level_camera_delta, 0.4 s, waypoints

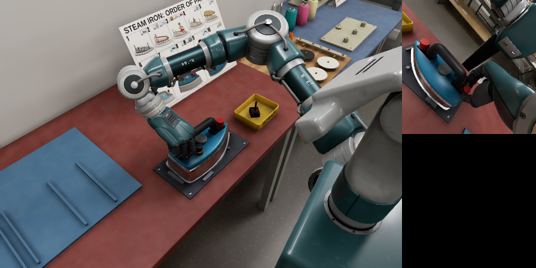R -52 602 513, 0 100 0, 89 1 -45, 16, tips 15 27 125, 24 58 126, 7 59 126, -10 40 66, -21 39 59. Base. Camera 707, 0 72 69, 100 0 0

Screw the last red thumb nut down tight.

R500500500500528500484t500509498i499496498m499493498r500500498l501500497 B500500500
